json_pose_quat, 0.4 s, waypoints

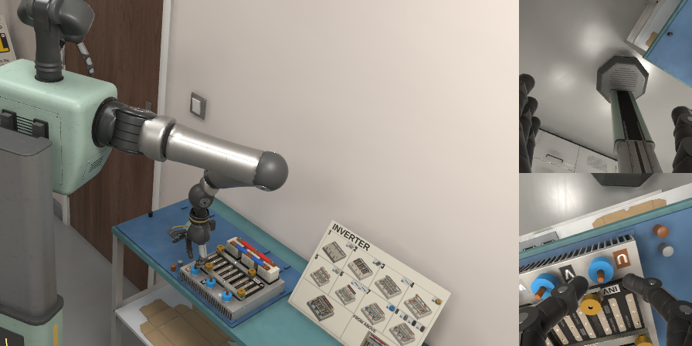R 246 -363 107, 0 0 -100, 62 78 0, 33, tips 0 -26 145, 23 100 132, 0 24 146, -23 102 129. L 438 209 547, 0 0 -100, 0 -100 0, 126, tips 0 76 145, 23 -74 147, 0 -74 147, -23 -74 147. Base. Camera -1084 -878 1239, 84 22 -49, 33 -93 14
{"right": {"position": [0.246, -0.363, 0.107], "rotation": [0.001, -0.329, -0.944, -0.002], "gripper": 0.033, "thumb": [0.000, -0.026, 0.145], "index": [0.023, 0.100, 0.132], "middle": [0.000, 0.024, 0.146], "ring": [-0.023, 0.102, 0.129]}, "left": {"position": [0.438, 0.209, 0.547], "rotation": [0.000, -1.000, 0.000, 0.001], "gripper": 0.126, "thumb": [0.000, 0.076, 0.145], "index": [0.023, -0.074, 0.147], "middle": [0.000, -0.074, 0.147], "ring": [-0.023, -0.074, 0.147]}, "base": [0.000, 0.000, 0.000]}

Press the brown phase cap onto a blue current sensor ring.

{"right": {"position": [0.266, -0.305, 0.115], "rotation": [-0.017, -0.458, -0.888, -0.030], "gripper": 0.026, "thumb": [0.000, -0.024, 0.145], "index": [0.023, 0.103, 0.129], "middle": [0.000, 0.022, 0.147], "ring": [-0.023, 0.103, 0.129]}}
